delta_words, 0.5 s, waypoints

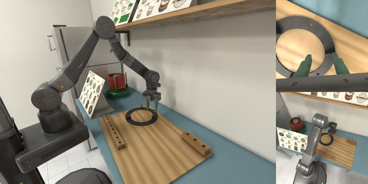R 75 439 749, 0 100 1, 84 1 -55, 49. Base. Camera 520, -2 39 92, 100 4 0

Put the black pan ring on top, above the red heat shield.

R right 14 down 22 near 26 tipaway 0 B500500500
